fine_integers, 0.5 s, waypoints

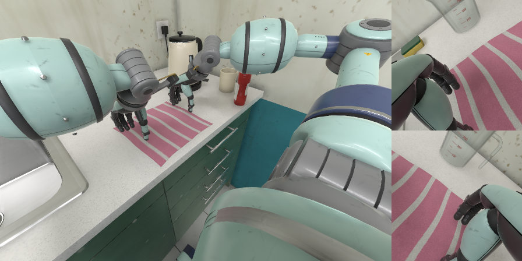R 474 -409 47, -1 0 -100, 100 4 -1, 62, tips 15 8 125, 21 85 125, 4 86 125, -12 86 122. L 465 -216 50, -1 -1 -100, -100 -3 1, 62, tips 15 -8 124, 21 -85 126, 4 -85 125, -12 -86 122. Camera 104 -64 348, 50 -58 -64, -75 -67 1
47406,-40877,4673,-21715,-22636,41,6189,1494,839,12463,2099,8504,12538,403,8552,12512,-1238,8592,12166,46534,-21632,4989,22458,-21809,16,6218,1527,-810,12445,2094,-8510,12553,410,-8546,12531,-1241,-8621,12157

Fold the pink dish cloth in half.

47432,-41943,1735,-21773,-22537,59,6223,1512,881,12458,2095,8521,12538,407,8573,12553,-1243,8620,12165,47254,-22484,1545,22549,-21713,6,6210,1521,-812,12444,2097,-8491,12553,407,-8528,12528,-1245,-8630,12155
